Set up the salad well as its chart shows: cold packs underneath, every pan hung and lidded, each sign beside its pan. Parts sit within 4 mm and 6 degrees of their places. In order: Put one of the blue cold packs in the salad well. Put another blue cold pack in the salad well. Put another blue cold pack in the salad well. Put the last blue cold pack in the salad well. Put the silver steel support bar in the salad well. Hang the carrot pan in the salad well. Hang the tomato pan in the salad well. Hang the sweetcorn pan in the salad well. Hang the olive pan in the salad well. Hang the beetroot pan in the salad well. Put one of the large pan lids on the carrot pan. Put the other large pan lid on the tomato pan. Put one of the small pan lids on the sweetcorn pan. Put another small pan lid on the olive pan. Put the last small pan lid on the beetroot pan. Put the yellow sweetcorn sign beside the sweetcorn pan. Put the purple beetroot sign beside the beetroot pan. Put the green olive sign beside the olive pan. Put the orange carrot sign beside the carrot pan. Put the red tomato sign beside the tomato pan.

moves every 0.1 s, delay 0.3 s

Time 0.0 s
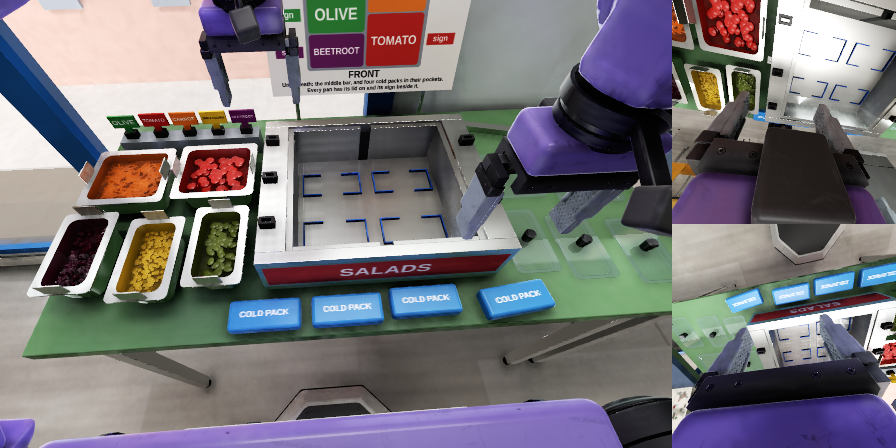C555 R544570299498600496400498494094e620536264 L472572360500600500600500506094e441515281 E496556

hold
E498490
E495465
E490434
E487410
E486405
E489422
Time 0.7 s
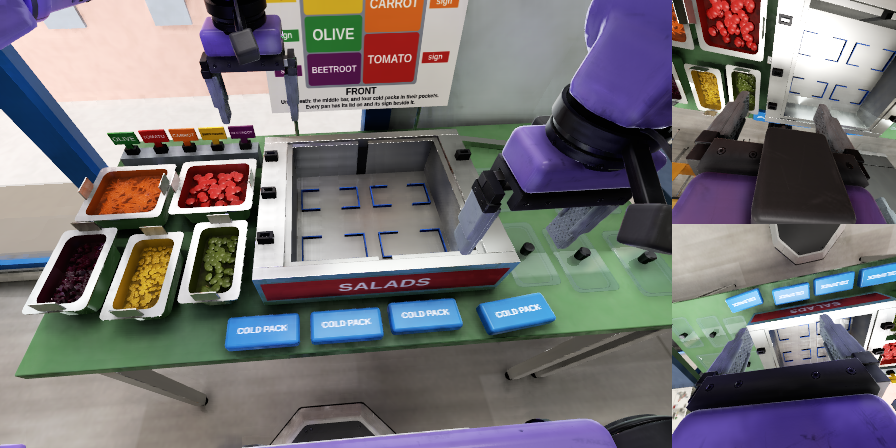C551 R543572299498600496400498493094e620537264 L470573359500600500600500507094e440516279 E495552

hold
hold
hold
hold
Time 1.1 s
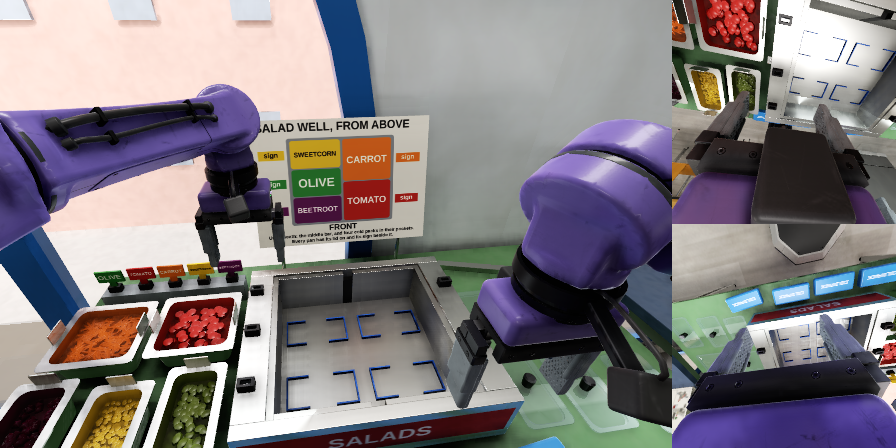C530 R540579297499600496401498487094e618545266 L463581353500600500599500513094e438523271 E492531

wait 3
E500505
E503526
E507557
E512587
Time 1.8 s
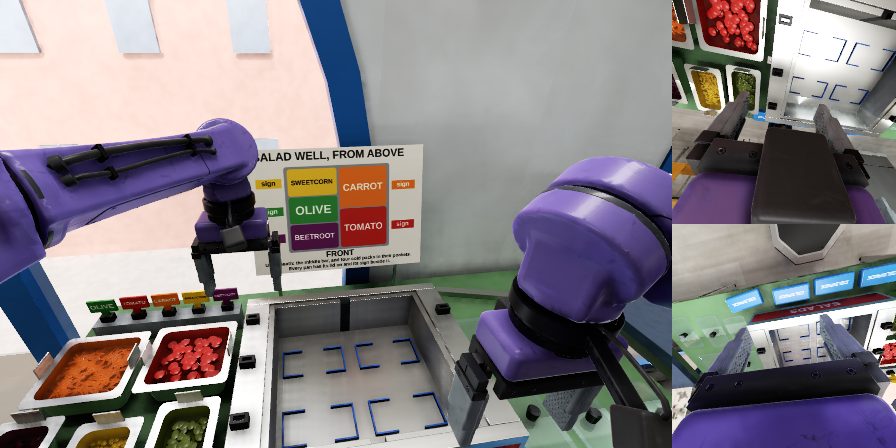C528 R539580297499600496401498486094e617546267 L462582352500600500599500514094e437524271 E492528

E514600
E512592
E508564
hold
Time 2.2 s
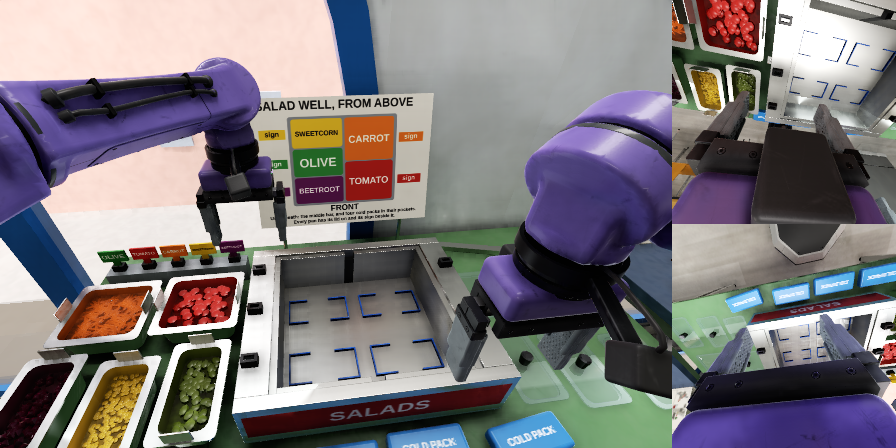C541 R541575298499600496401498490094e619541265 L466577355500600500599500510094e439519275 E494542

hold
hold
hold
hold
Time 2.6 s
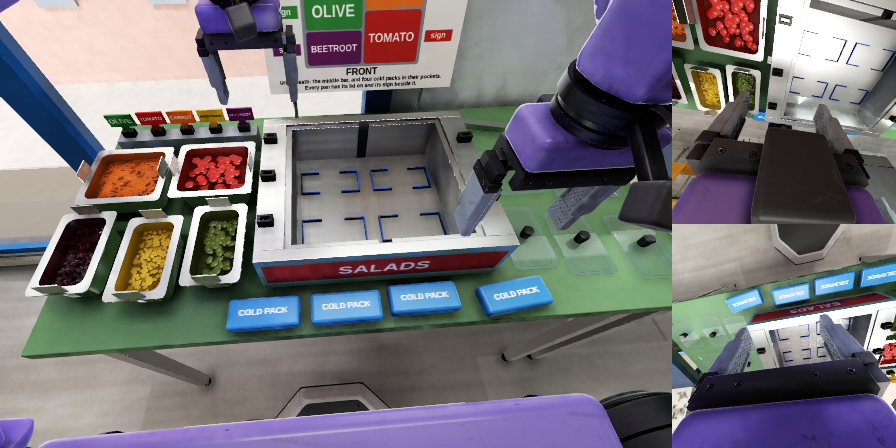C556 R544570300498600496400498493094e620536265 L471572360500600500600500507094e441514281 E496557

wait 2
R500503500 L500503500
R500509500e500509500 L500509500e500509500
R500517500e500518500 L500517500e500518500
R500525500e500525500 L500525500e500525500
R500531500e501528500 L500531500e500526500
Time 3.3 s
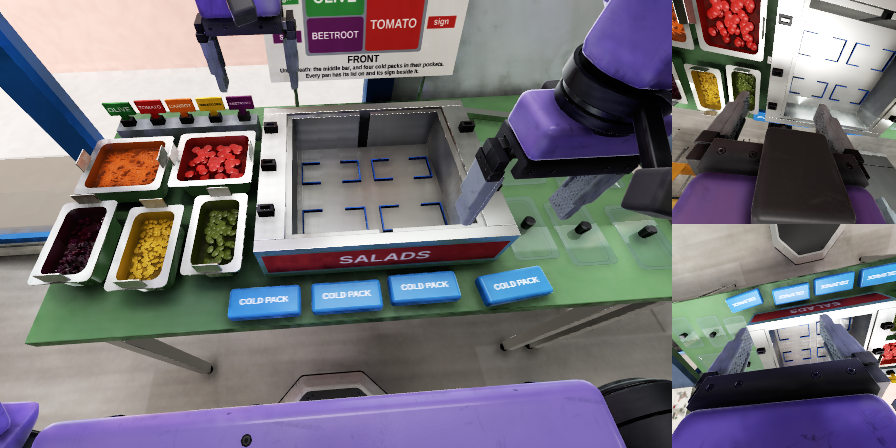C557 R544570300498600496400498494094e620536265 L471572361500600500600500506094e441514281 E496558

R500531500e501528500 L500531500e500526500
R500528500e500527500 L500528500e500526500
R500526500e500526500 L500526500e500526500
R500525500e500526500 L500525500e500526500
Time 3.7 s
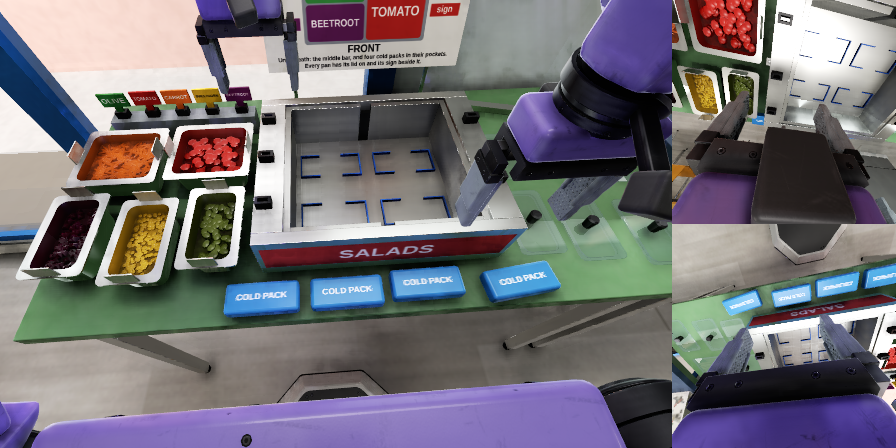C557 R544571300498600496400498494094e620536265 L471573361500600500600500506094e441514281 E496558

R500526500e500526500 L500526500e500526500
R500525500e500526500 L500525500e500526500
R500526500e500526500 L500526500e500526500
R499524500e500525500 L499525500e500526500
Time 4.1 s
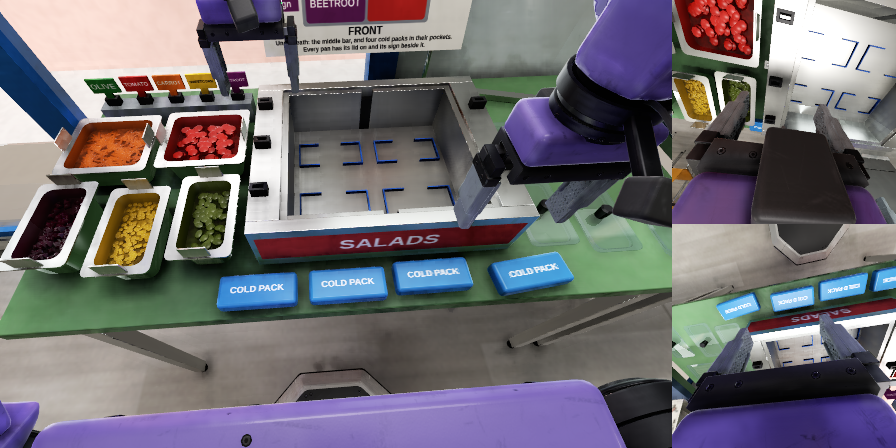C557 R544572300498600496400498494094e620536265 L471573361500600500600500506094e441514281 E496558

R499520500e499524500 L499520500e500525499
R500513500e498517500 L500513500e500519499
hold
R500501499 L500501499
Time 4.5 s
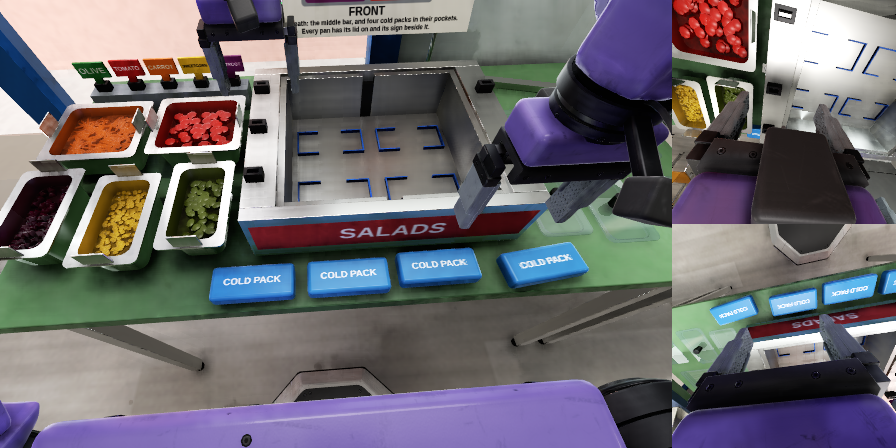C557 R544572300498600496400498494094e620536265 L471573361500600500600500506094e441514281 E496558

hold
hold
hold
R500501500
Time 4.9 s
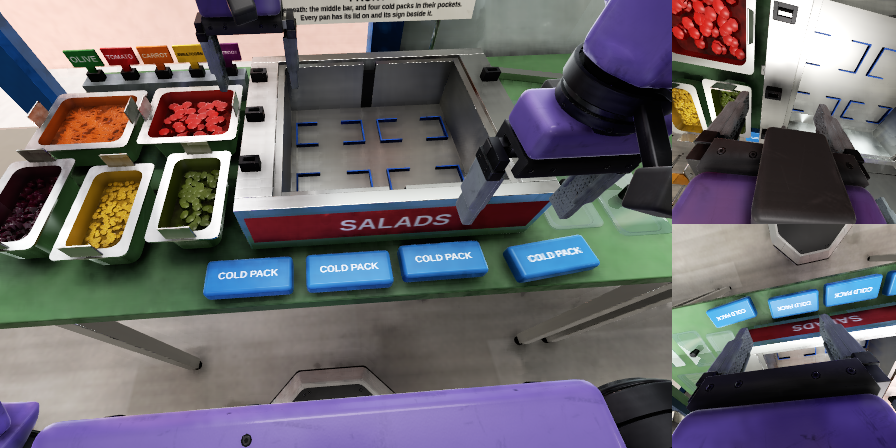C557 R544570300498600496400498494094e620536265 L471571361500600500600500506094e441514281 E496558

R500502500500503500500 L500500495500496500500
R499503501500507500497e500504504 L500501489500492500497
R498504501500512500507 L499501481500487500500
R498505501500516500506e501508509 L498502475500484500500
R498506501500519500500 L497502470500481500497
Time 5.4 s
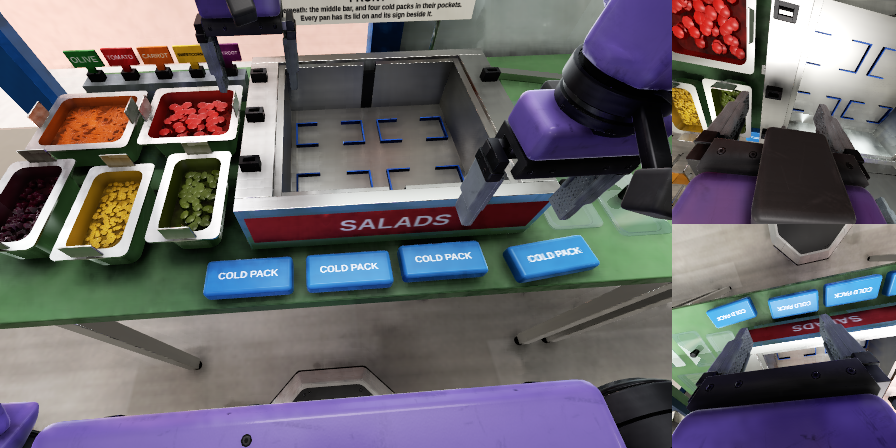C557 R544570300498600496400498495094e620536265 L471572360500600500600500509094e441513280 E496558

R498508501500521500500 L498502468500478500495
R497508502500522500500 L498502467500477500500
R497507502500522500495 L497501467499477500497
R497507502500522500500 L497502467499477500500
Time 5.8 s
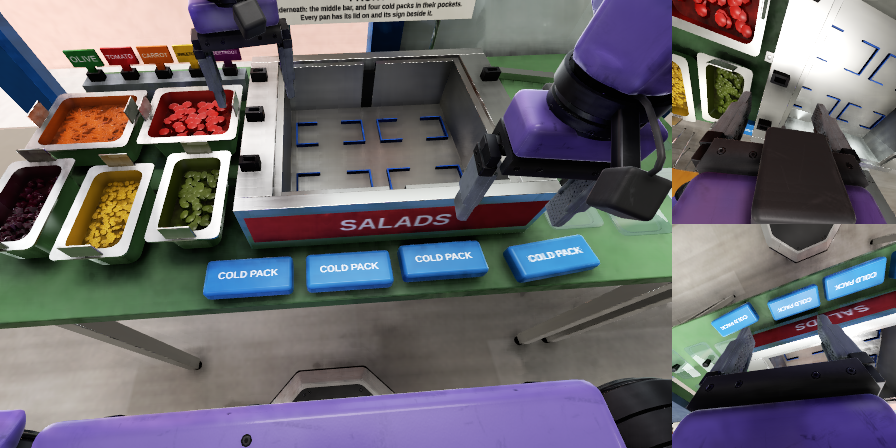C557 R544571301498600496401498512089e620538267 L470572353500600501597499525088e440508273 E496558

R498508502500522500500 L497502467499477500500e501489469
R497508502500522500500 L498503466500477500500e485491475
R497508503501522500496 L499503466500477500495e464494483
R496508502501522500500 L499503467500477500500e450499490
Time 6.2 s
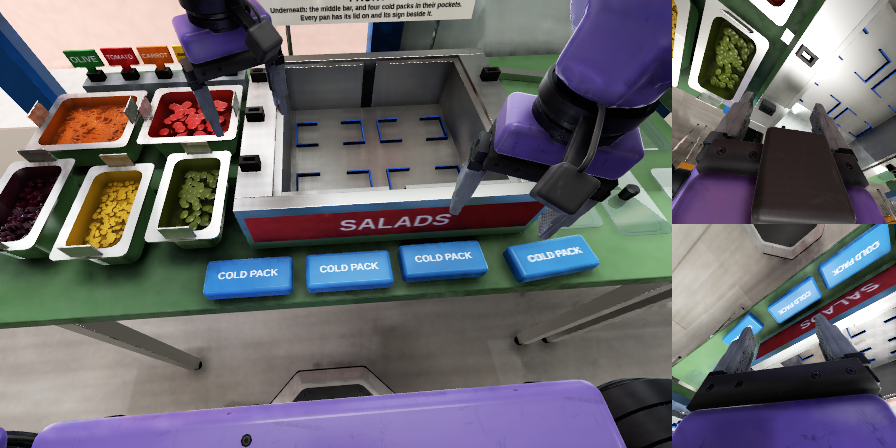C557 R543575302497600497409498541084e620538269 L469573340500600501584499554083e442502259 E496558

R496508502500522500497 L498502467499477500500e448503494
R497508502500522500500 L498501467499477500500e451507495
R498508503500522500500 L499501467499477500496e455508495
R498509502500522500500 L499502467500477500500e460510495
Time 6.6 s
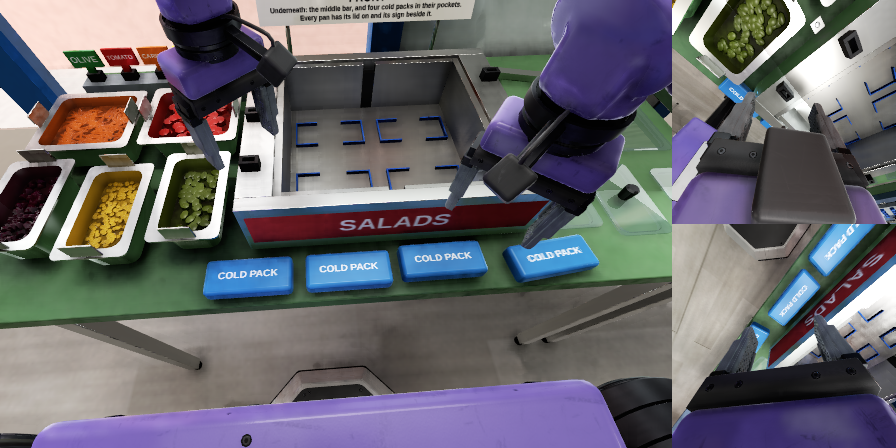C557 R543577303496600498421498561080e619539269 L468574329500600501569499573078e432501255 E496558

R497509502500522500496 L499502466500477500497e464510494
R497510502500522500500 L499502466500477500500e467511494
R497511501500522500500 L499503466499476500500e469512495
R497513501500522500500 L499509467499476500500e472512496
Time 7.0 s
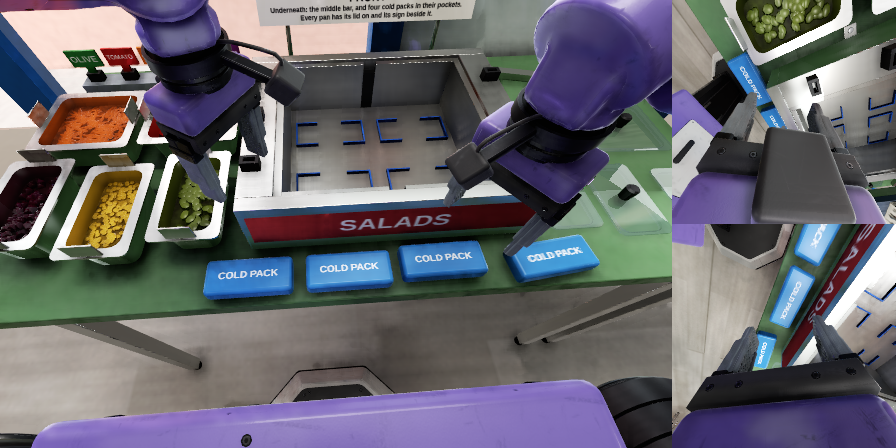C557 R543580304496600499440498580077e619539270 L467574317500600501546499589074e416503253 E496558

R497514501500522500495 L498517469499477500497e477511497
R497519502501522500500 L499533475499480500500e486508500
R497526502500521500500 L499547482499484500500
R498534502500516500500 L499552490500489500500e502501511
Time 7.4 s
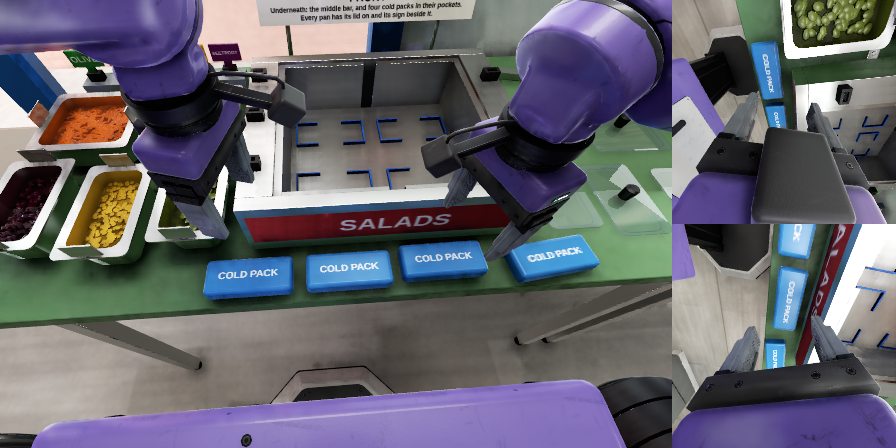C557 R542584304496600500466499594067e619540272 L467576304500600501516499599068e403508250 E496558

R499538502500510501500 L499548495500493500500
R499534501501505501500 L500537498500495499500
R499525500501503500500 L500527499
R500514500 L500514500
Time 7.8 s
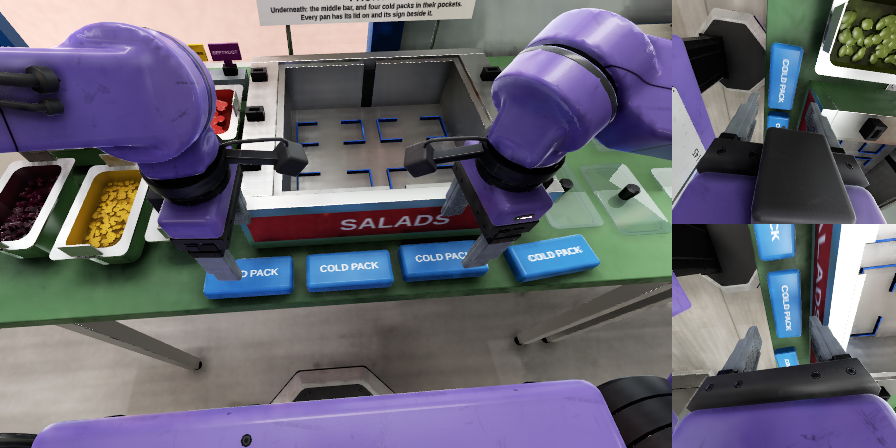C557 R542592305496600501487499599068e619542274 L466590298499600500498500600068e402509252 E496558

R500506500500501500500 L500506500
hold
hold
hold
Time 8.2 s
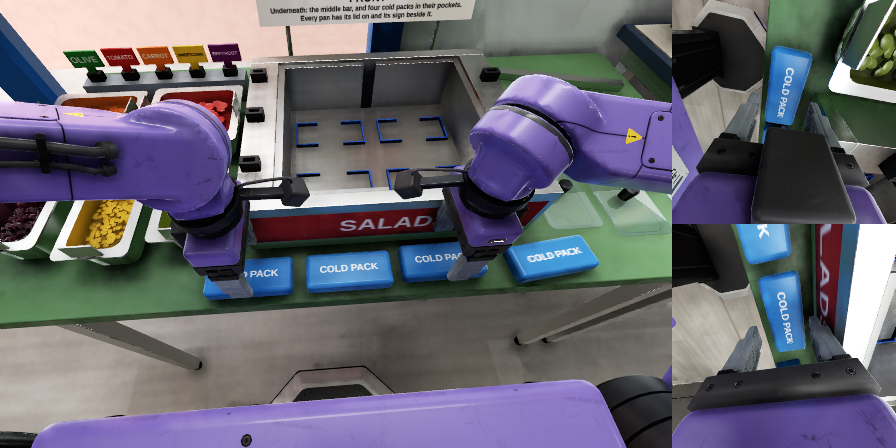C557 R542602305496600502493498600068e620545275 L466601297500600500494500600068e404509256 E496558

R500501500500500500503 L500501500
R500503500 L500503500
R500506499500500500496 L500506500
R500507499 L499507500
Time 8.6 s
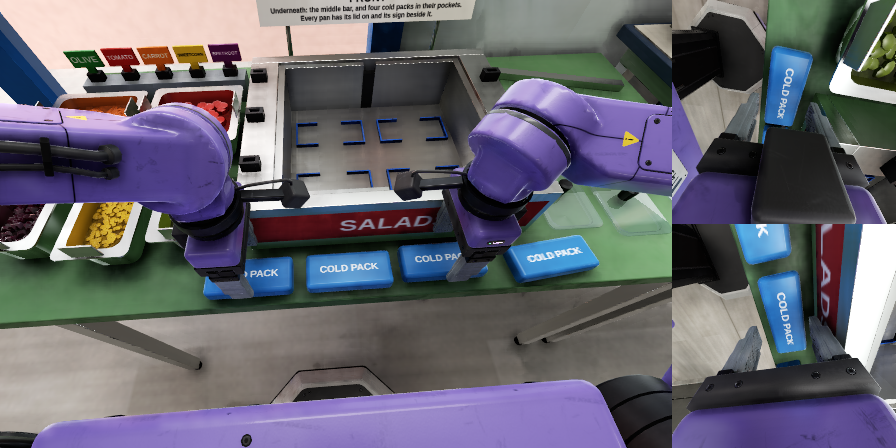C557 R542603305496600502493498600069e620545275 L466601298500600500494500600068e404509256 E496558

R500507499 L499507500
R499507500 L499507500500500500503
R499507500 L499507499
R500507500 L500507499500500500496
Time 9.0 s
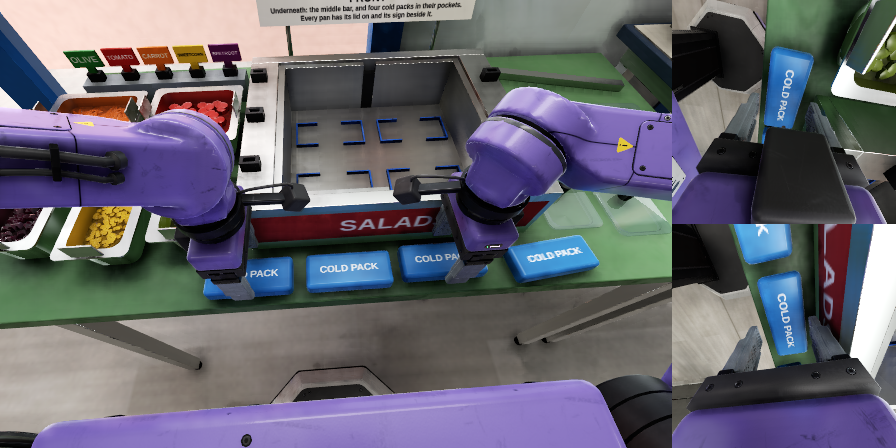C557 R542605305496600502493498600067e620546275 L466603298500600500494500600068e405509257 E496558

R500507500500499500500 L500507500
R500507499 L500507500
R500507499 L500507500
R500507500 L500507500
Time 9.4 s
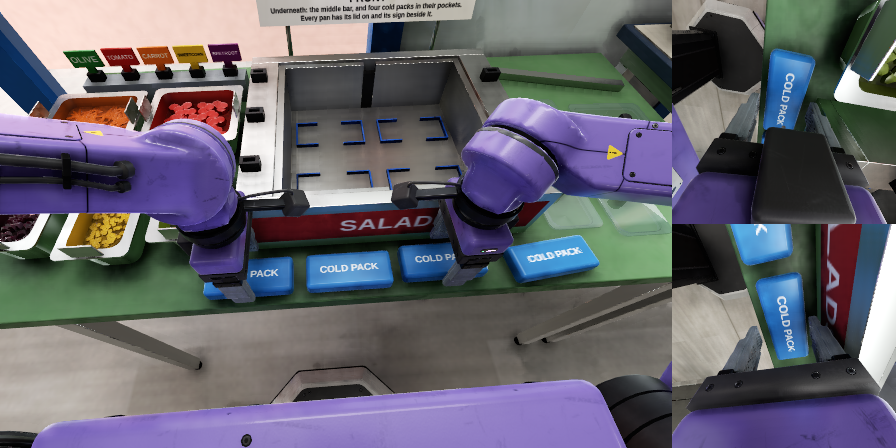C557 R542607305496600502493498600067e620547276 L466605297500600500494500600067e405509258 E496558

R500507500 L500507500
R500507500 L500507500
R500508500 L500507500
R500508500 L499507500
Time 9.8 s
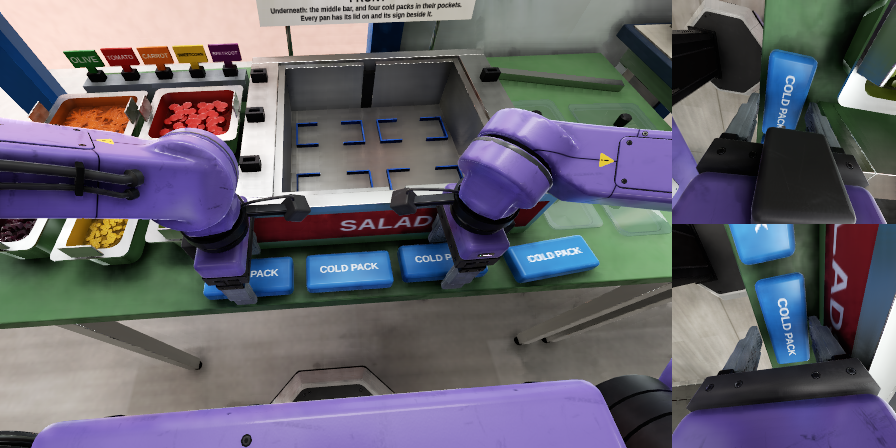C557 R542610305496600501492498600067e620547276 L466608297500600500494500600067e406509259 E496558

R500508499 L499507499e501502505
R500507499 L499507499
L500505499
R500502500
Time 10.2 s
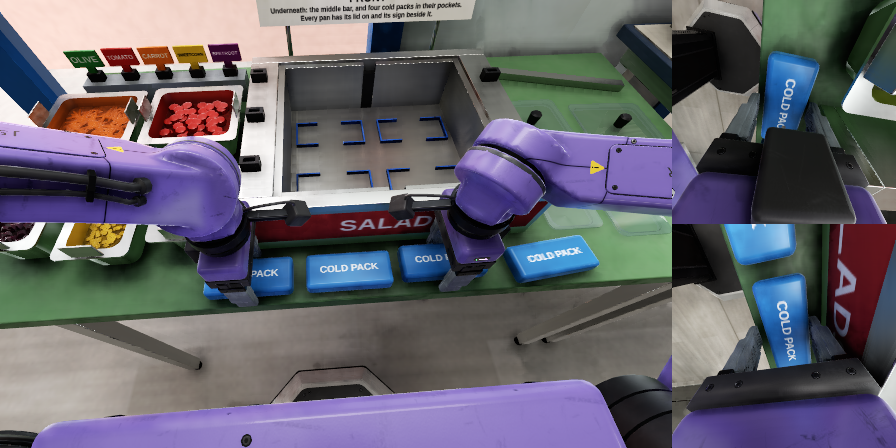C557 R542612305496600501492498600067e620548277 L466610297500600500494500600067e407509260 E496558

hold
L500500500
hold
R500500500500500500473 L500500500500500500473
hold
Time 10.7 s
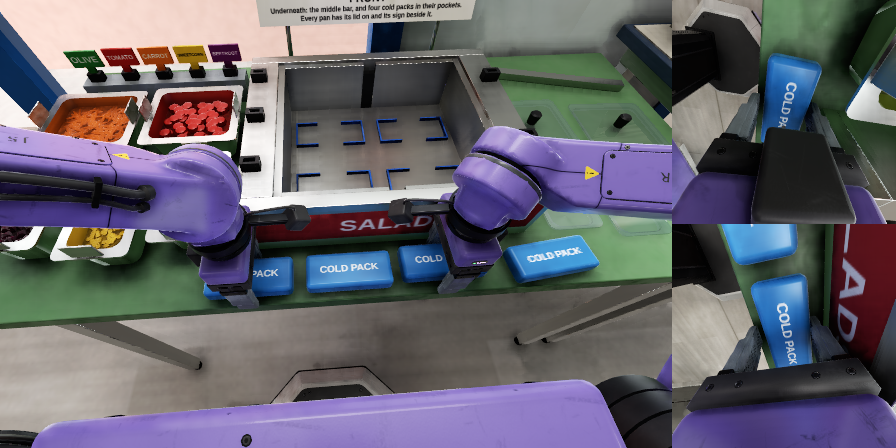C557 R542614305496600502492498600067e620549277 L466612297500600500494500600067e408509261 E496558

hold
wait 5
R500493500 L499490501
R501485500 L499479501500501500500
R503474500 L500464501500503500500e488500481
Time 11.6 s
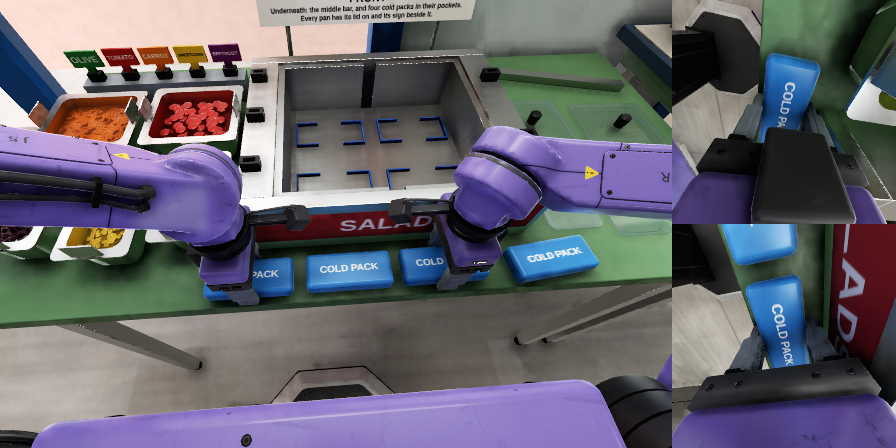C557 R542614305496600502492498600055e620549277 L466612297500600500494500600056e408509261 E496558

R505467499 L501453500500505501500
R506461499 L501444500500507501500e486501478
R507457499 L501439502500509500500
R509455500 L502439506500510500500e493501487
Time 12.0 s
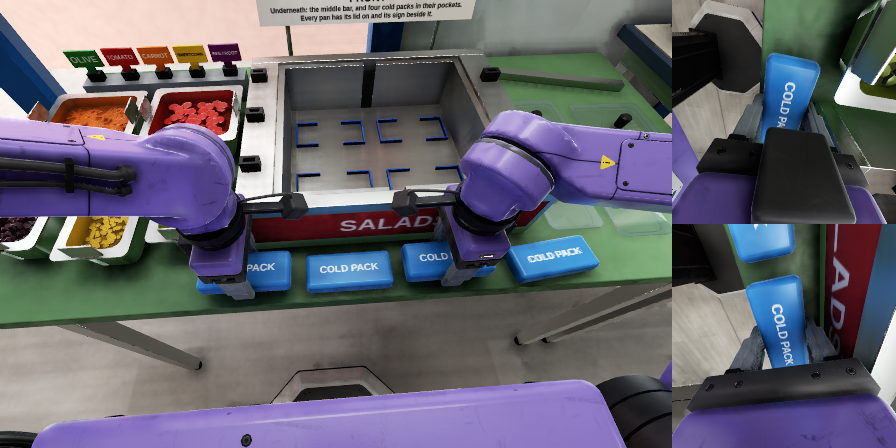C557 R543608305496600502492498600055e620548276 L466604298500600500496500600056e405509258 E496558

R511455502 L505444513500509500500
R512457506 L510460530500504500500e515495513
R512461513 L514477546499500500500
R509472525 L517490558499497500500e531497539
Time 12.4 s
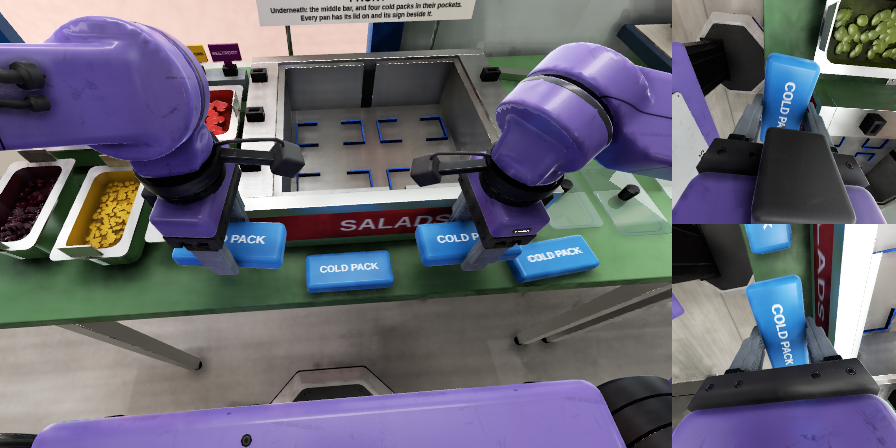C557 R545593304496600502492498600055e622545272 L466584299500600501506499600056e401509251 E496558

R505484536 L517496562500495500500
R503493543 L517499562501495500500e533505541
R503496544 L516501562502495500500
R501499545 L517502561502495500500
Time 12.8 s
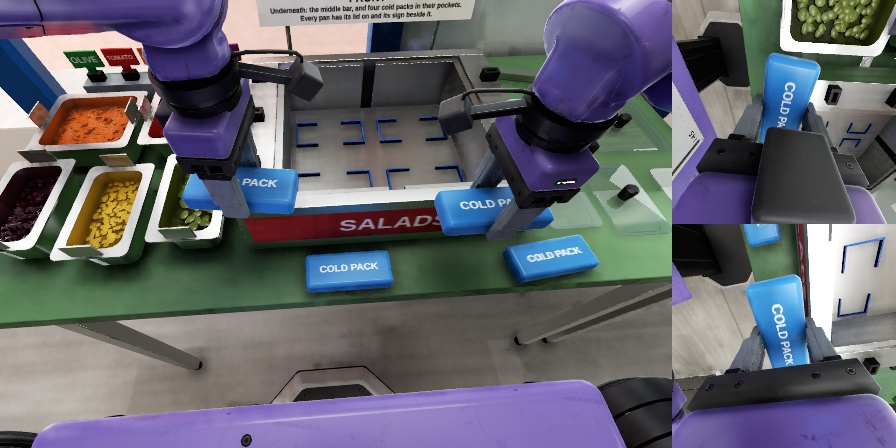C557 R549581310496600501492498600055e621542269 L471575314500600499506501600056e408507258 E496558

R498501545e484495521 L520503561501495500500
R493505544501501500500 L524506559501495500500e548516536
R489509543 L528509557501496500500e555519533
R486514540 L533513553
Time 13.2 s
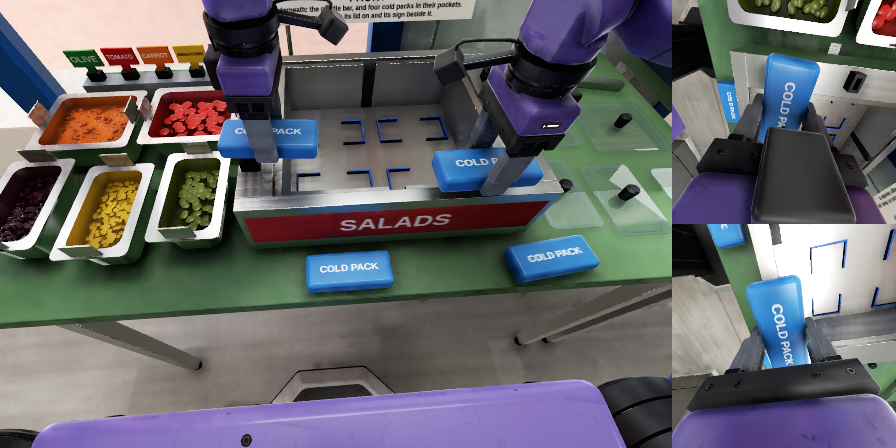C557 R550580325496600501492499600055e617538274 L477575335500600500500500600056e421509272 E496558

R484519536 L536516550502498500500
R486527528 L533524549502498500500
R489535519 L528531547501498499500
R494541510 L518540543
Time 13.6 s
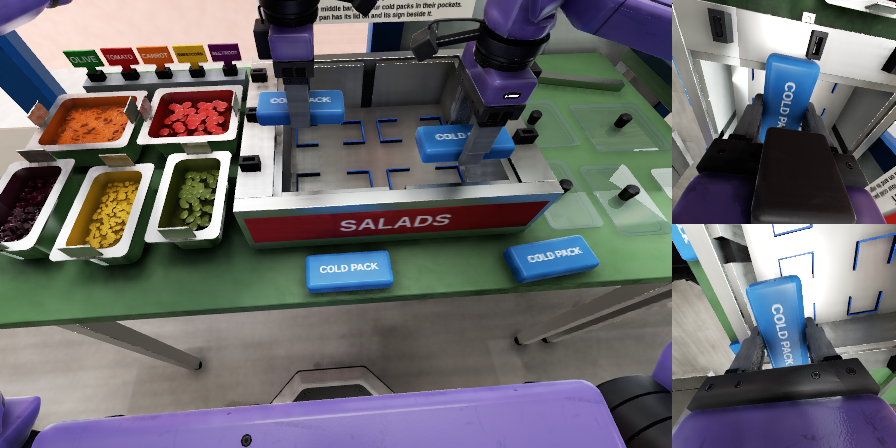C557 R546583340496600501493499600055e610536283 L487579354499600499496501600056e439516284 E496558

R497543504 L509546538
R499540500 L501547530
R500535499500501500500 L499544521
R500526499 L499535512
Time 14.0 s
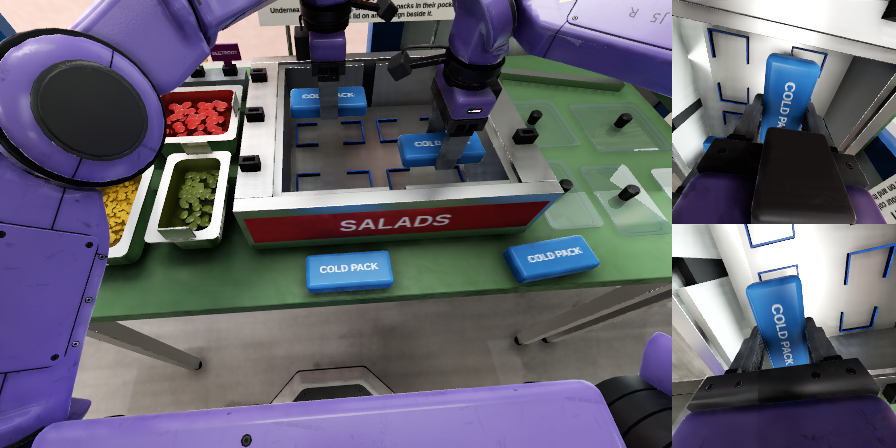C557 R543595346496600502493498600055e606539289 L496590370500600499494501600056e454535296 E496558

R500518499 L500525504
R500510499 L499514501
hold
hold
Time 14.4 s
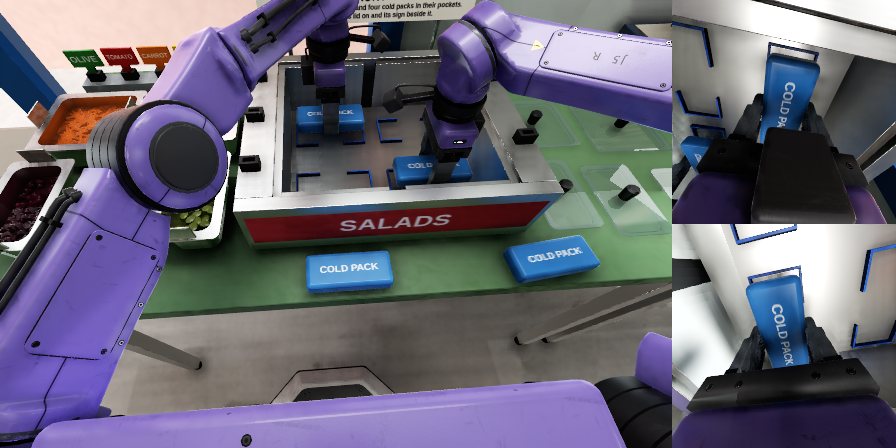C557 R543607346496600501494498600055e607544291 L496604377500600500494500600056e460551302 E496558

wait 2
L500500499
R500500500 L500501499
R499501501 L499502499
R499503501 L499503499
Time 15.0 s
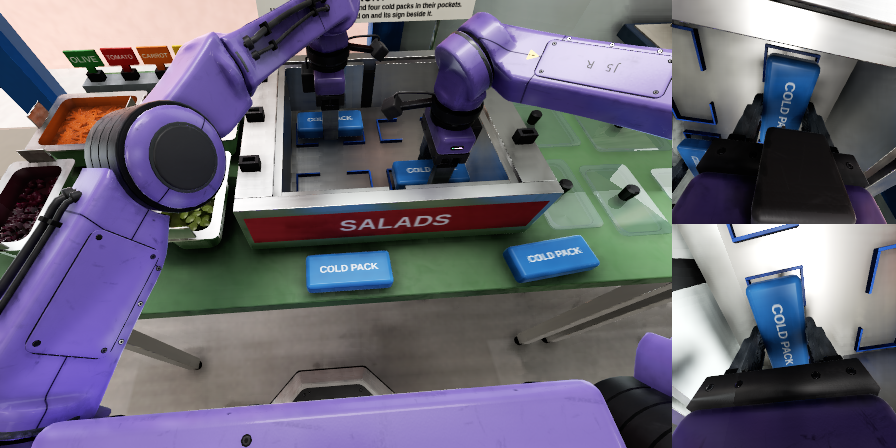C557 R543609346496600502494498600055e607545292 L496607377500600500494500600056e459551302 E496558

R499504500 L499504499
R500504499 L499504499
R500504499 L499504499
R500504499 L500504499e496500501
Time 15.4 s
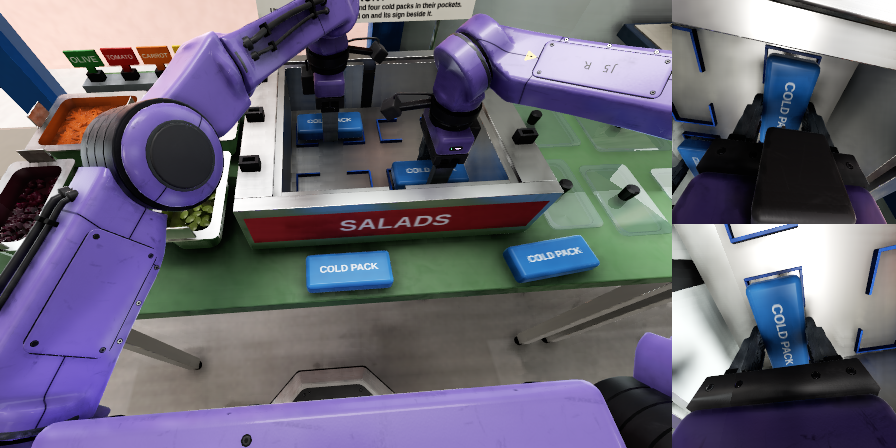C557 R543610347496600501494498600055e607545292 L496608377500600500494500600056e459551302 E496558

R499504499 L500504499
R500504500 L500505500
R500504500 L500505500
R500505500 L500505500
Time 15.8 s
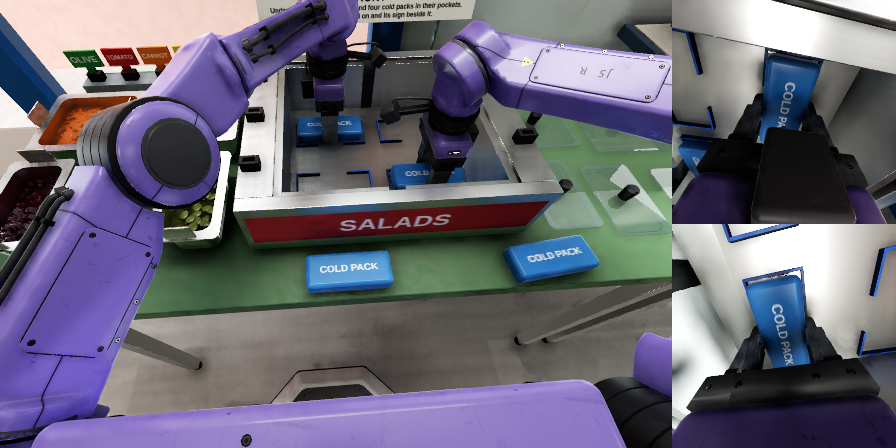C557 R543612347496600501494498600055e607546293 L496610377500600500494500600056e458551302 E496558

R500500500 L500500500
hold
hold
hold
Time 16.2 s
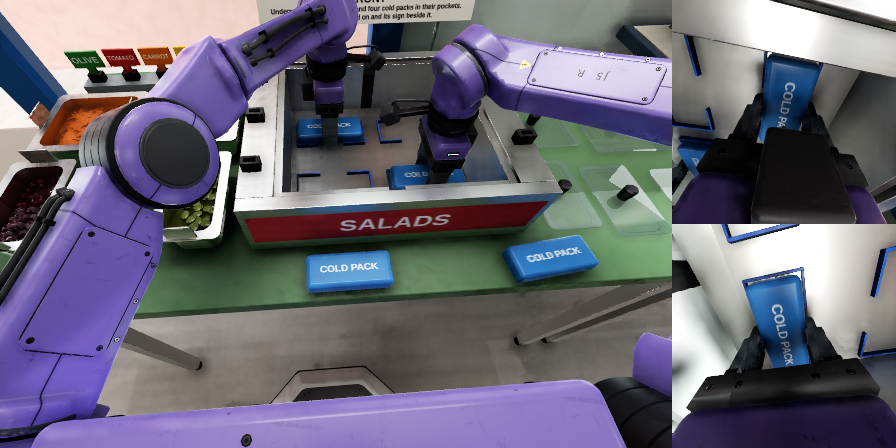C557 R543613347496600502494498600055e607546293 L496611377500600500494500600056e458551303 E496558

hold
hold
R500500500500500500514 L500500500500500500515
R500500500500500500513 L500500500500500500513
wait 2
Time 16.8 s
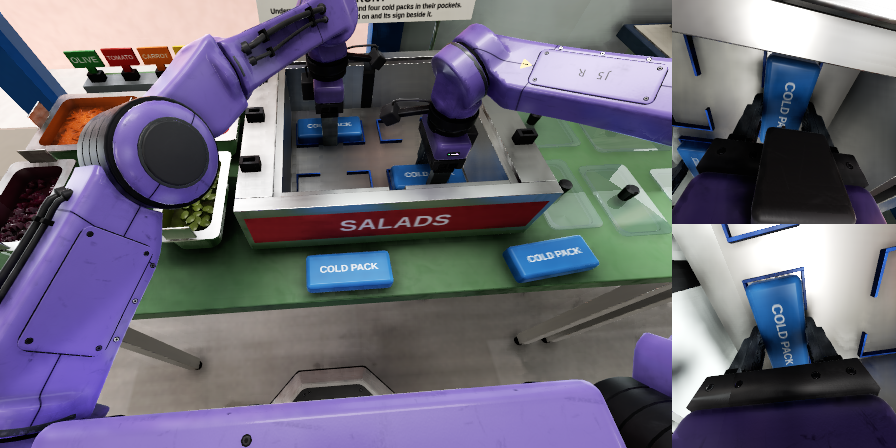C557 R543612347496600502494498600055e607546293 L496611377500600500494500600056e458551303 E496558

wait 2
R500491500 L500490499
R500480500 L500478497
R501466500 L498465491
R503457500 L495458482
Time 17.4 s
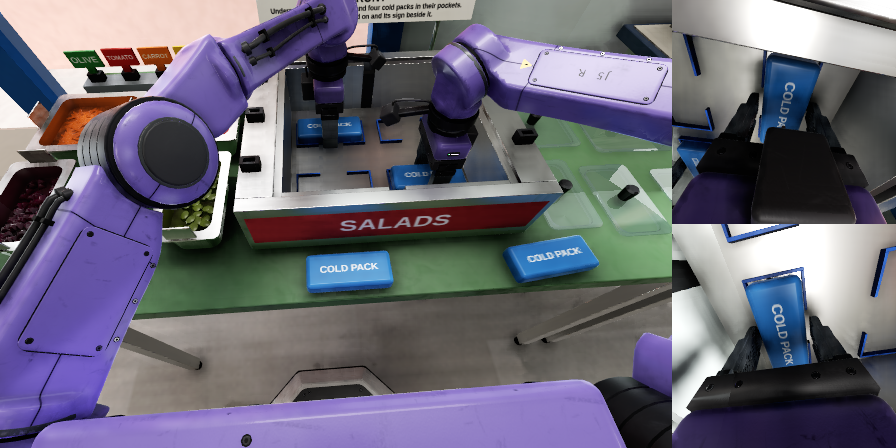C557 R543612347496600502494498600068e607546293 L496611377500600500494500600069e458551303 E496558

R507450499 L493456470
R511447497 L491456460
R516447492500499500500 L492458452e472442467
R521451486 L494460447
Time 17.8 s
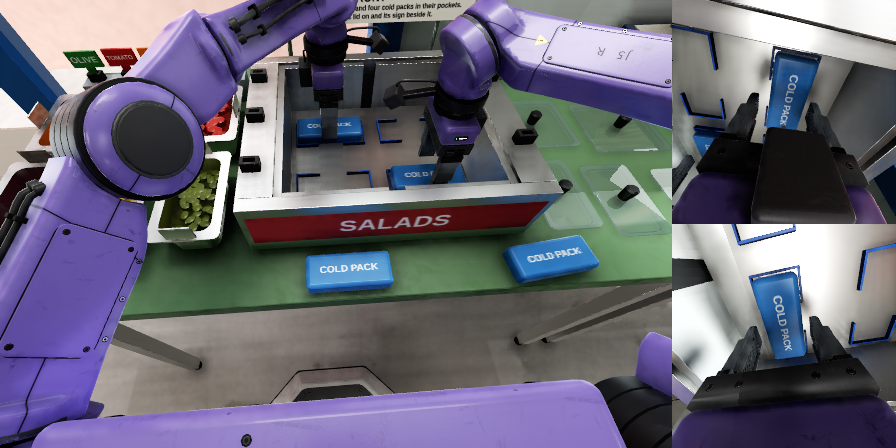C557 R544601347496600502494498600068e607541290 L495599373500600501494499600069e454539299 E496558

R529465476500498500500 L498467443e484452458
R536481467500497500500 L503475440499500501500
R541494460499497499500 L508485438
R542499458499496499500 L512491436499501501500
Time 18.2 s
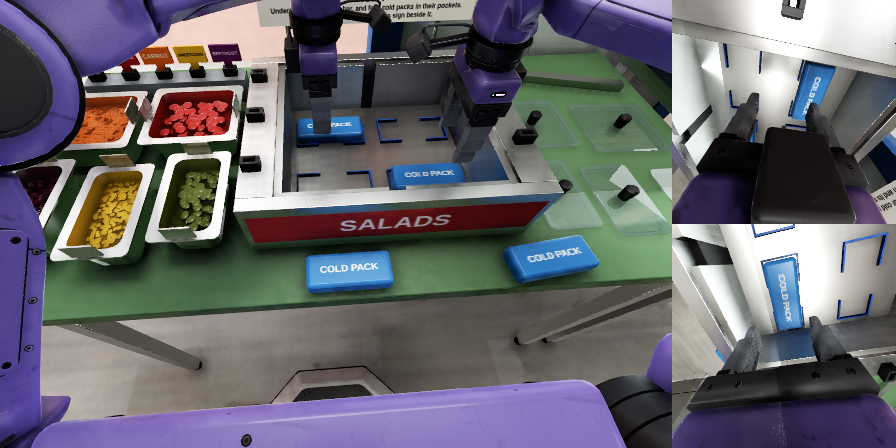C557 R548585345496600502493498600068e608536285 L492586360500600501494499600069e446523290 E496558

R541501457499496499500 L513496436e492475462
R541501457499496499500 L514497436499501500500
R540501456499496499500e527545465 L515497437499501500500
R538502458499497499500 L516496440
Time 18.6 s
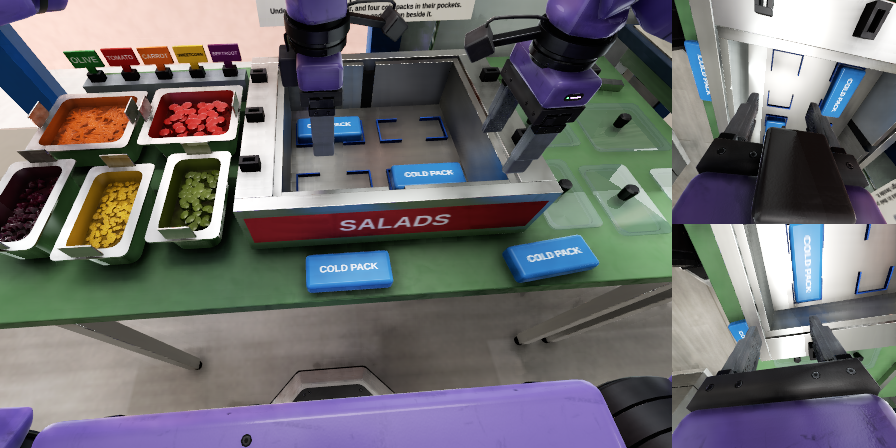C557 R563580331496600502489498599068e622543269 L495579336500600502495498600069e442507271 E496558

R528503469499498500500 L512497455
R517503481 L507499472
R509503490499499499500 L503501485
R506503494 L502502489
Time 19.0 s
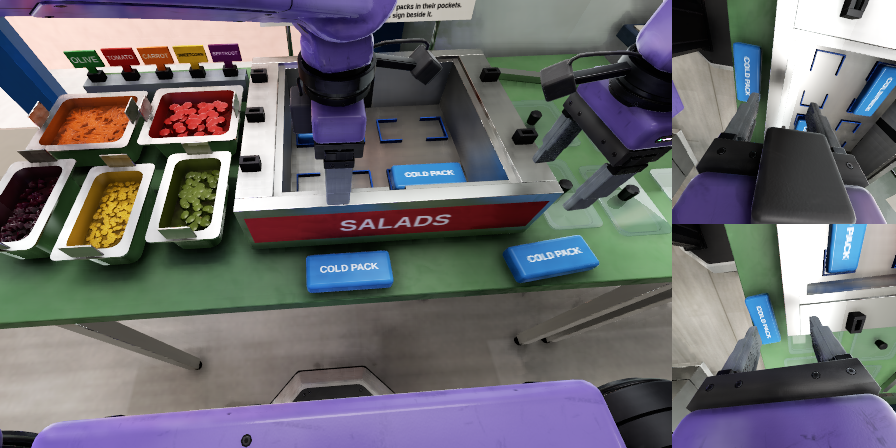C557 R575580317496600502485497599068e629554259 L499578317500600502496498600069e441503261 E496558

R506503494 L502501489
R507503493 L503501488
R507503493500499500500 L503501489e497498498
R506503493 L502501490500501500500
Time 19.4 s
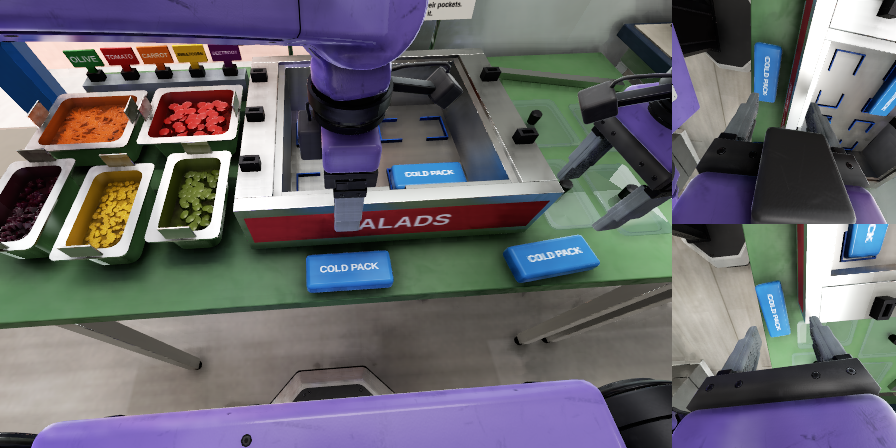C557 R580581312496600501484498599068e631563255 L501578309500600501496499600069e441501255 E496558

R506503494 L502501490
R505503494500499500500 L502501489
R506503493 L503500489
R506511493e502504486 L502510489e499500499
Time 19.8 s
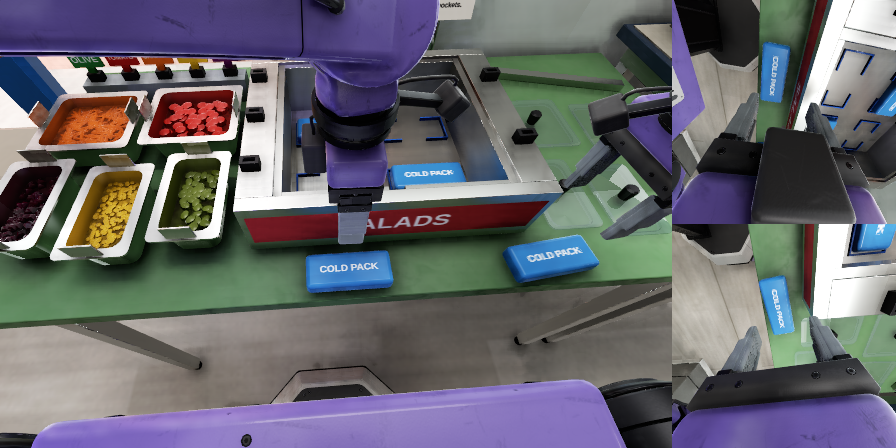C557 R582582309495600501483498598068e632567253 L502579305499600501496499600069e440500254 E496558

R505528494499500499500 L502529489500499500500
R504546495 L502549491500498500500
R503557496 L502561495500497500500e518505515
R502555498 L501562499
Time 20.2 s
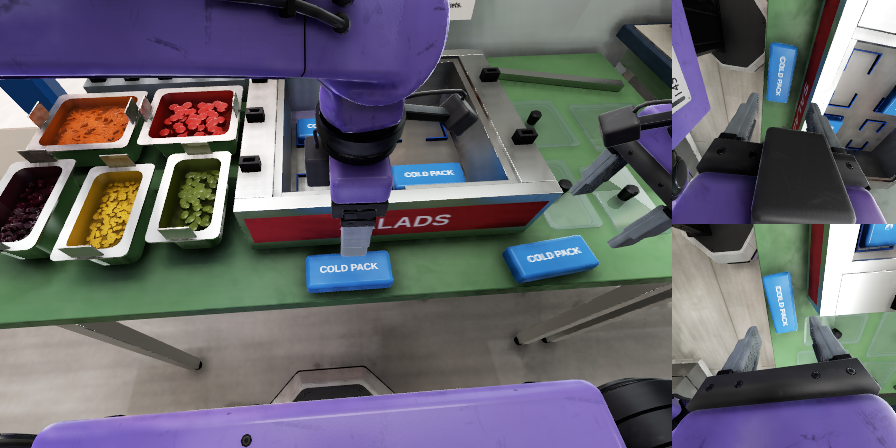C557 R584583307495600502482497598068e632570252 L503579302499600501497499600069e440500253 E496558

R500550499 L500556501
R499542500 L499546501500499500500
R499531500 L499534500
R500520500 L500521500
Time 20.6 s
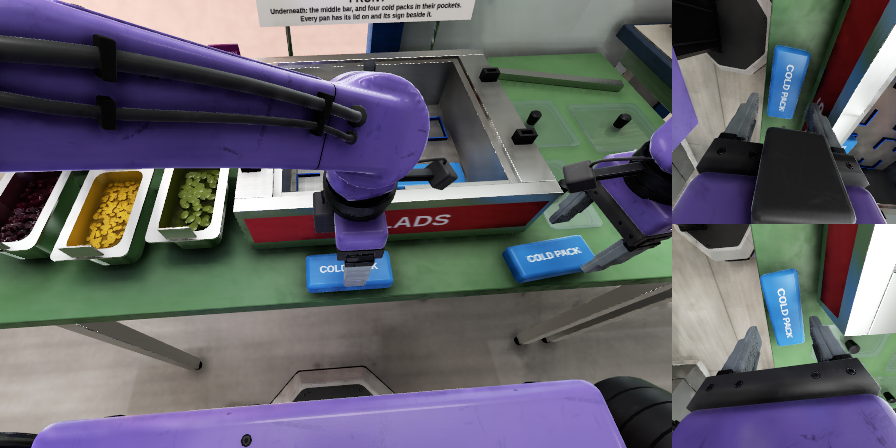C557 R585600306496600501482499598068e632575243 L503598299499600501494499600069e445502257 E496558

L500511500
hold
hold
hold
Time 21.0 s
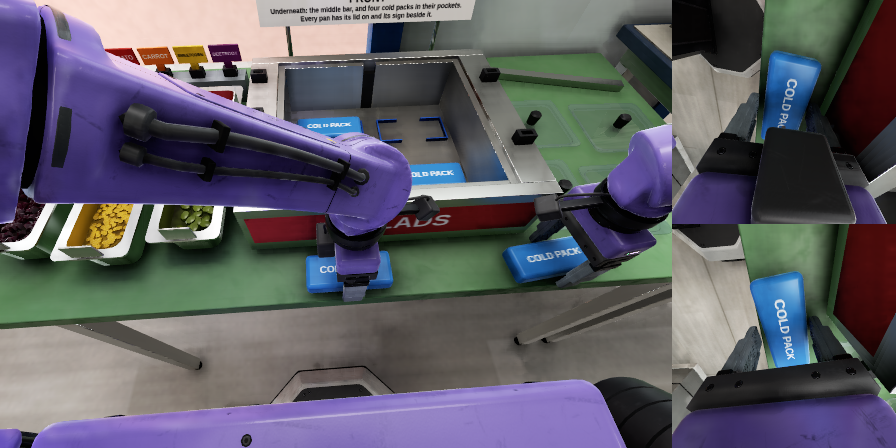C557 R585613306496600501482499598068e632578239 L503612299499600500493500600069e451504262 E496558

R500500500500500500472 L500500500500500499472
hold
L499500500500500500500
hold
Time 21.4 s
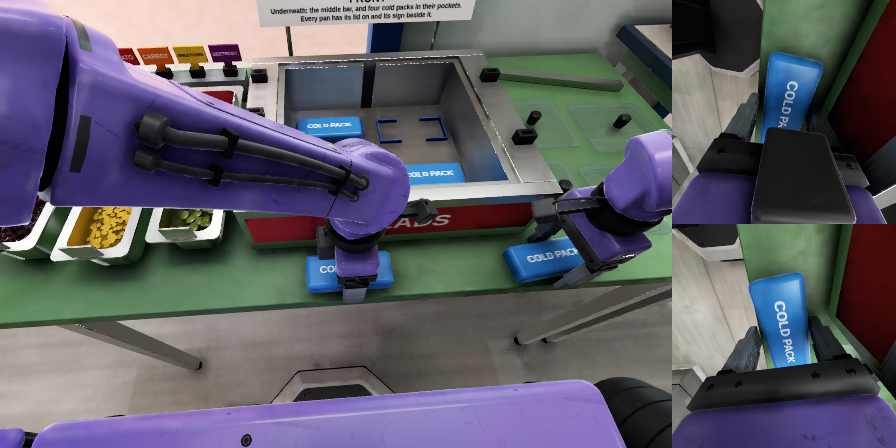C557 R585614306496600501482498598068e632579238 L504613300499600501493499600069e452505262 E496558

hold
hold
hold
hold
R500490501 L500493500
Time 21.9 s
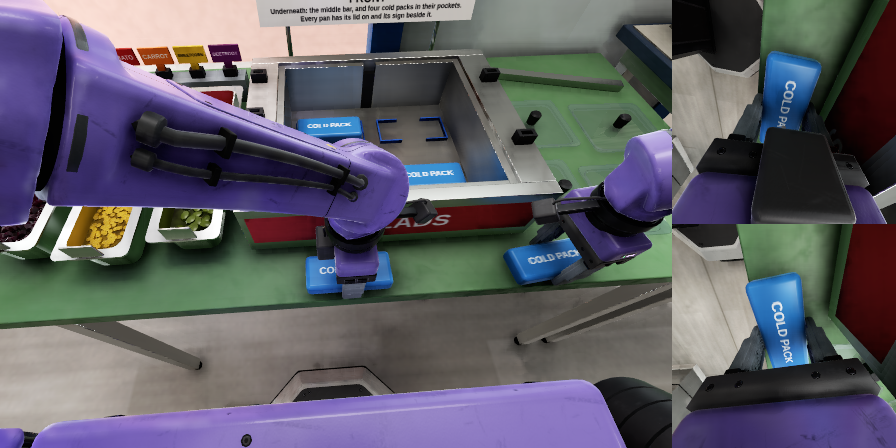C557 R585614306496600501482498598055e632579238 L503613300499600501493499600056e452504262 E496558

R500479501 L500485500
R499463501 L498474500e484494493
R497451500 L495466500500501500500
R496442500 L492460499500502500500
R495440500 L491458499
R496453501 L493467499500502500500
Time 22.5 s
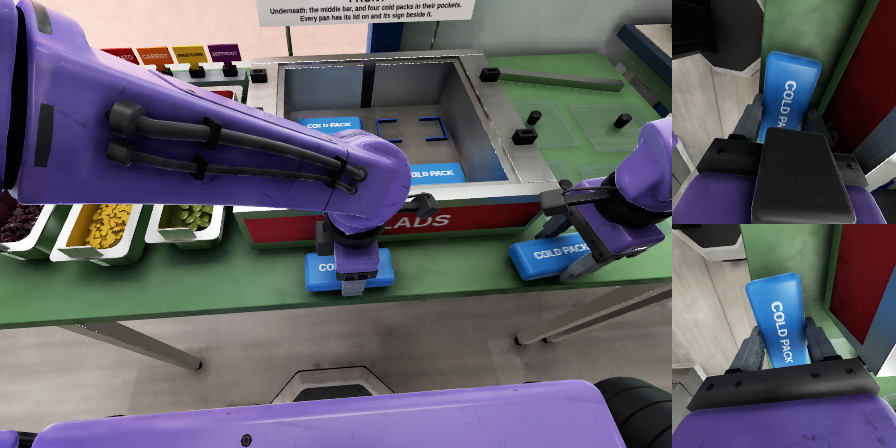C557 R585608306496600501482498598055e632577240 L503609299499600501493499600056e449503260 E496558

R496470502 L495478499
R497484503 L497488499
R498488504 L497490500
R498488503 L497491500500501500500
